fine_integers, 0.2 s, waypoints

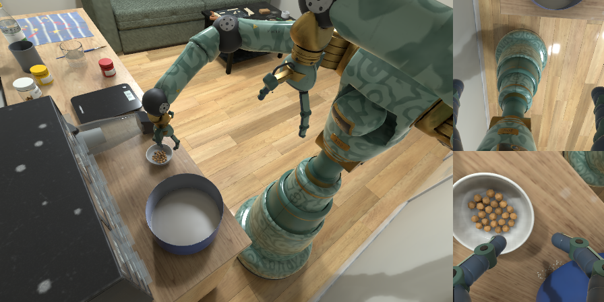R 453 -309 877, -6 6 -100, -70 71 9, 30, tips 0 -21 97, 0 21 97. L 355 -44 1193, 0 0 -100, 0 -100 0, 83, tips 0 50 96, 0 -49 97. Camera 615 112 1436, -43 -44 -78, -81 58 12
45276,-30874,87685,11802,-28708,-1282,3048,0,-2066,9660,0,2073,9668,35548,-4407,119298,-31396,1,30,8320,0,4966,9636,0,-4932,9671

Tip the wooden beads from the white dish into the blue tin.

45065,-30674,84747,11800,-28705,-1276,2179,0,-1573,9660,0,1582,9668,35543,-4406,119296,-31407,-1,15,8320,0,4966,9636,0,-4932,9671
